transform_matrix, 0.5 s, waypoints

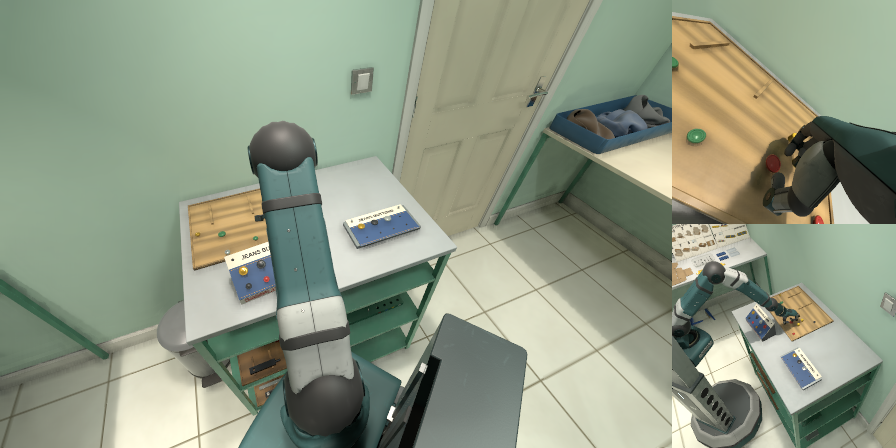R 481 -422 22, 0 0 -100, 69 -73 -1, 17, tips 17 24 106, 17 70 107, 7 43 74. Base. Head -60 46. Camera -20 103 748, 35 -60 -72, -87 -50 0
matrix: 0.725 0.689 -0.004 0.481 0.689 -0.725 0.004 -0.422 0.000 -0.006 -1.000 0.022; gripper: 0.017; thumb: 0.017 0.024 0.106; index: 0.017 0.070 0.107; middle: 0.007 0.043 0.074
base: 0.000 0.000 0.000
head: -1.049 0.800

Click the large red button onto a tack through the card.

matrix: 0.718 0.697 0.001 0.488 0.697 -0.718 -0.001 -0.418 0.000 0.001 -1.000 0.007
